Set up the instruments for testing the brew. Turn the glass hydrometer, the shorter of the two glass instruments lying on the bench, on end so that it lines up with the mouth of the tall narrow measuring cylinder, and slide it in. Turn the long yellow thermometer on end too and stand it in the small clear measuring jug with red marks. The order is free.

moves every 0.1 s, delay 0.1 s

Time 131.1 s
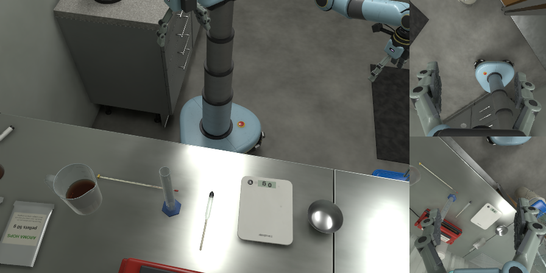C556 R485662439500600500583500556104e430584493 L651731473500600500417500444104e608699536

hold
R499500499
R497500495499497499500
R493500488498494499500
R487500479497491498500
R480502471496487498500
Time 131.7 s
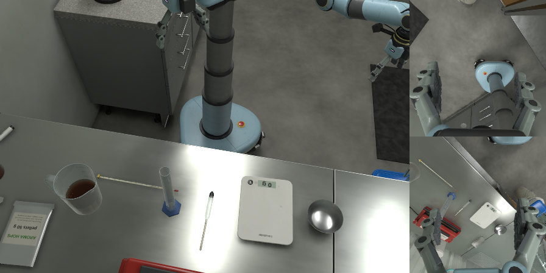C556 R483662435501600498579500561104e426588490 L651731473500600500417500444104e608699536

R474505463495484498500 L499499500
R467509458494483499500
R461515454493482499500
R455523454493482500500
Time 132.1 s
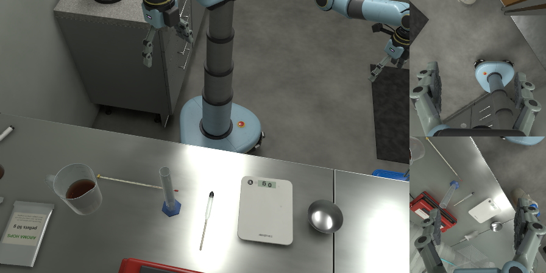C556 R472665420506600493564502577104e414603483 L651731473500600500417500444104e608699536

R451532455494483502500
R448540459495484504500
R447547465497485505500
R449553473499486506500
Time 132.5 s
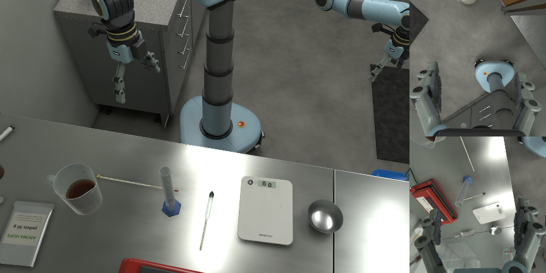C556 R452678402507599488544508590104e404626476 L651731473500600500417500444104e608699536

R453556481501487506500
R459556488502489506500
R465552494503491505500
R473545499503492505500e498542499 Le500500500
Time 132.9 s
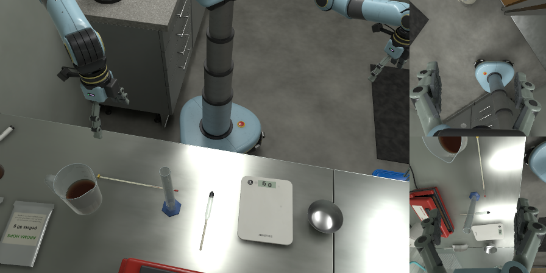C556 R434701395503600491527508596104e401647474 L651731473500600500417500444104e608699536

R481534502503494504500e500534499 Le500500500
R488522502502496503500e501522501
R494510502
R498503501
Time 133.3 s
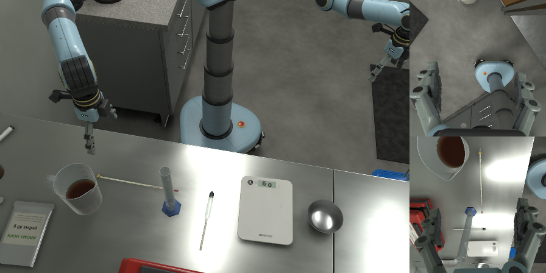C556 R427714395500600495519505598104e401657474 L651731473500600500417500444104e608699536

hold
hold
hold
R500502501 L500502501
R500507501e500510500 L500507501e500508500
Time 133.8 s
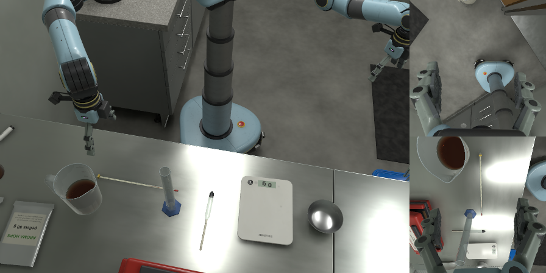C556 R426714395499600495519505598104e401656474 L651731473500600500417500444104e608699536

R500515501e500516500 L500515501e500516500
R501522500e500518500 L500522500e500522500
R500526499e500517500 L500527500e500524501
R500525500e500520500 L500526500e500524500
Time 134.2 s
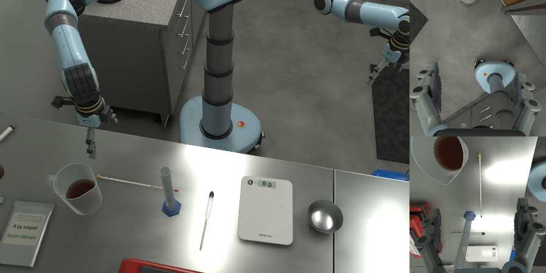C556 R426721395499600495519505598104e401663473 L651738473500600500417500444104e608707536

R501524500e501526499 L500524501e500524500
R501522500e501528499 L500521500e500523500
R501522500e501527499 L500521501e500523500
R500521500e501523499 L500520500e500522499
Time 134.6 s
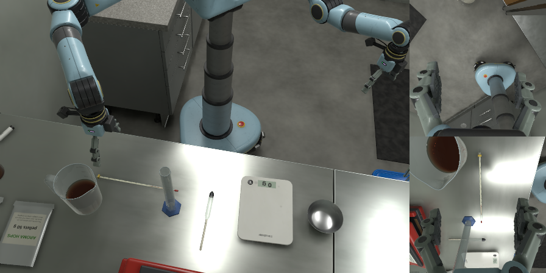C556 R427731395499600495519505598104e401674473 L651749473500600500417500444104e608717536

R500522501501500501500e501522499 L500521500e500522499
R500524501e501524499 L500522500e500523499
R500524500e501524499 L500522501e500524500
R500522500e501521499 L500520501e501523500
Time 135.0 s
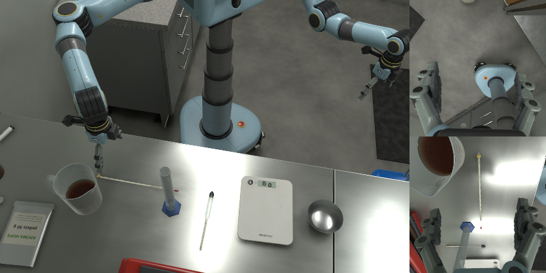C556 R427742395498600496519505598104e402683473 L651759473500600500417500444104e608726536

R500516500e500514499 L500515501e501521499
R500509501e500507499 L500507500e501513498
hold
L500499500
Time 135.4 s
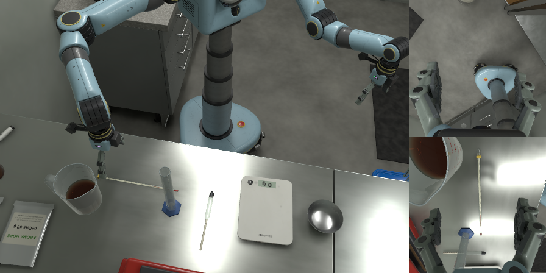C556 R427746395498600496519504598104e402687472 L651763473500600500417500444104e609732535

hold
hold
R500500500500500500460
R500500500500500500460
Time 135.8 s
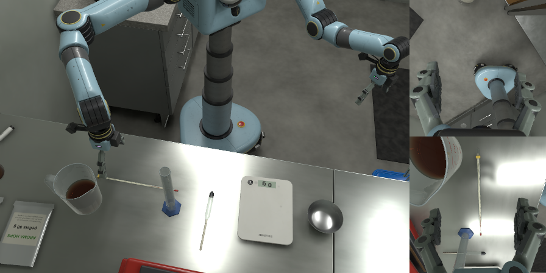C556 R427747395498600496519504598104e402686473 L651763473500600500417500444104e609732535

R500502501500500500460
R500504501500500500460
R500506501500500500460
R500507500500500500470
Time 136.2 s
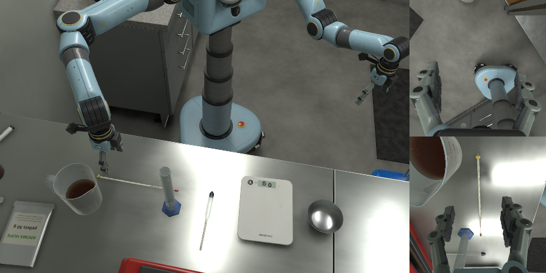C556 R427748395498600496519504598050e402687473 L651763473500600500417500444104e609732535

R500512500
R500517500
R500523501
R499527501499500500500
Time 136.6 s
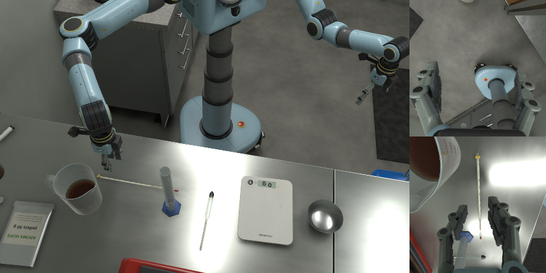C556 R427755395498600496519504598035e402695473 L651763473500600500417500444104e609732535

R499530501
R499531500
R500530500
R500527500
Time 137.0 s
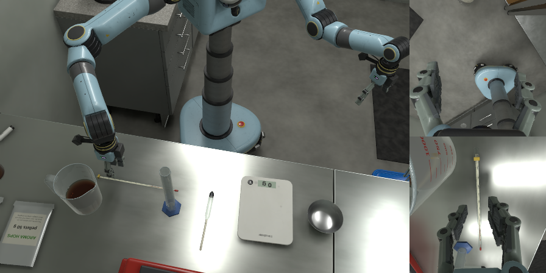C556 R426766395499600496519504598035e404705474 L651763473500600500417500444104e609732535

R500520500499500500500
R500515500
R500508501
hold
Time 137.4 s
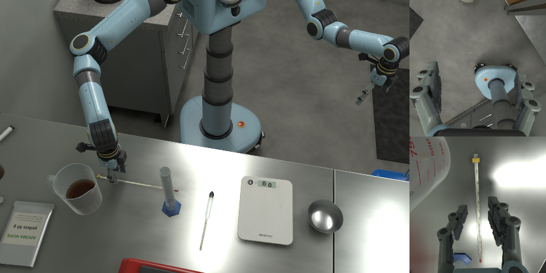C556 R426774395499600495519505598035e405710474 L651763473500600500417500444104e609732535

hold
R500499500
hold
R500501500500500500492
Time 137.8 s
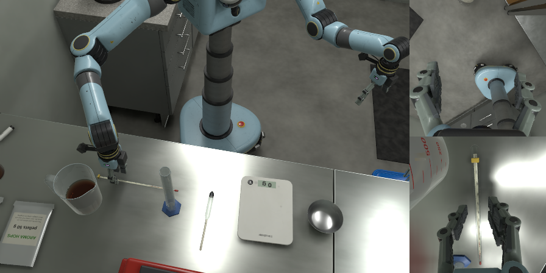C556 R426774395499600495519505598035e405710474 L651763473500600500417500444104e609732535

R500503500
R500505500
R500505500
R500505500
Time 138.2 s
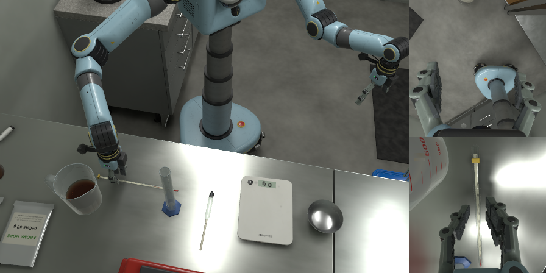C556 R426776395499600495519505598027e406712474 L651763473500600500417500444104e609732535

R500504500
R500504500
R500504500
R500504501
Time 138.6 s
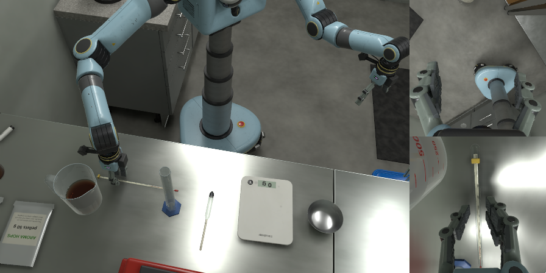C556 R426777395499600495519505598027e407714474 L651763473500600500417500444104e609732535

R500503501
R500502501
R500502500
hold
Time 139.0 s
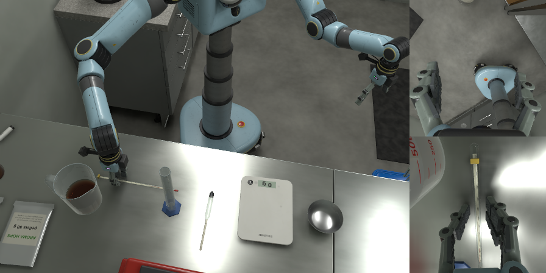C556 R427779395499600495519505598027e407715475 L651763473500600500417500444104e609732535

R500501500
R500501500
R500502500
hold
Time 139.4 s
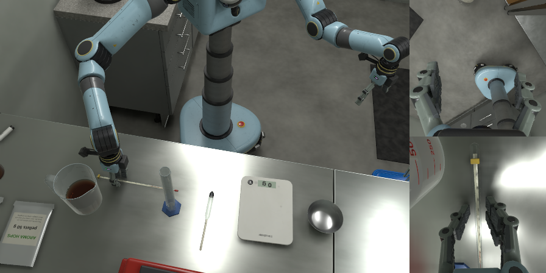C556 R426779395499600495519505598027e408715475 L651763473500600500417500444104e609732535

R500501501
R500500501
hold
hold
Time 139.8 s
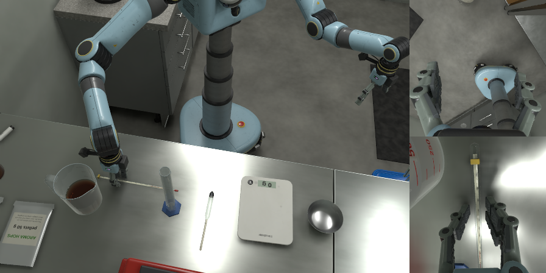C556 R426780395499600495519505598026e407715475 L651763473500600500417500444104e609732535

hold
hold
hold
R500500500500500500481
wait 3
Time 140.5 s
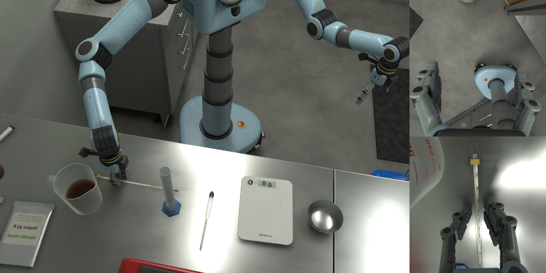C556 R426780395499600495519505598012e408715475 L651763473500600500417500444104e609732535

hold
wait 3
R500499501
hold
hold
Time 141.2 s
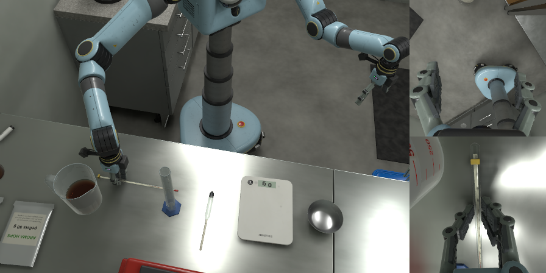C556 R426780395499600495519505598011e407715475 L651763473500600500417500444104e609732535

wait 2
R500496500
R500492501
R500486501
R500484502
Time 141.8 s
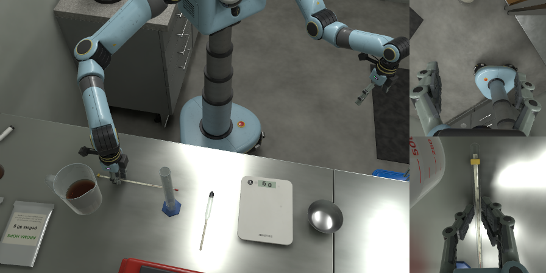C556 R427776395499600495519505598012e406713475 L651763473500600500417500444104e609732535

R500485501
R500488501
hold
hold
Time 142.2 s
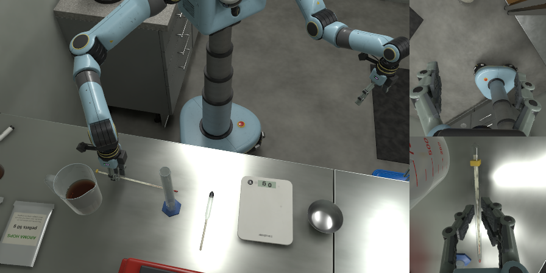C556 R427772395499600495519505598013e405708474 L651763473500600500417500444104e609732535

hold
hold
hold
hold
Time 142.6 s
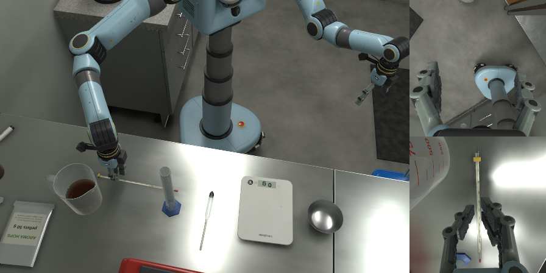C556 R427772395499600495519505598012e405708474 L651763473500600500417500444104e609732535

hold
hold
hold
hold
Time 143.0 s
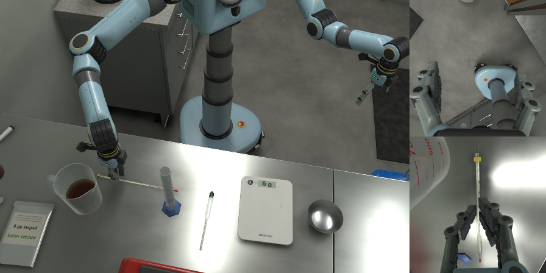C556 R427772395499600495519505598005e405708474 L651763473500600500417500444104e609732535

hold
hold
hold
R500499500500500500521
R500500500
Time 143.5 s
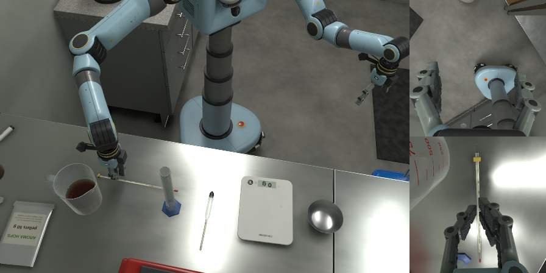C556 R427772395499600495519505598005e405709474 L651763473500600500417500444104e609732535

hold
R500502500
R500503500
R500505500
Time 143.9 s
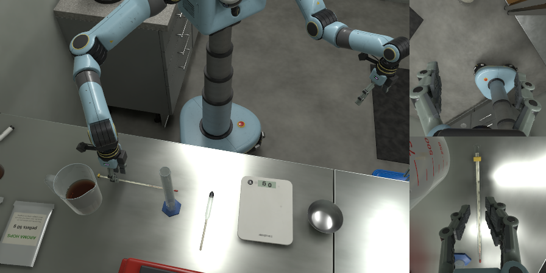C556 R427773395499600495519505598026e405710474 L651763473500600500417500444104e609732535

R499505500
R499506500
R500506500
R501505500
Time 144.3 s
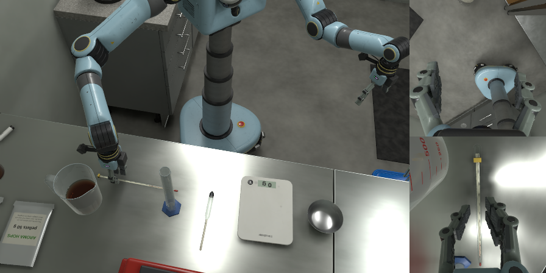C556 R426776395499600495519505598026e406712474 L651763473500600500417500444104e609732535

R500505500
R499505500
R499506500
R500505500
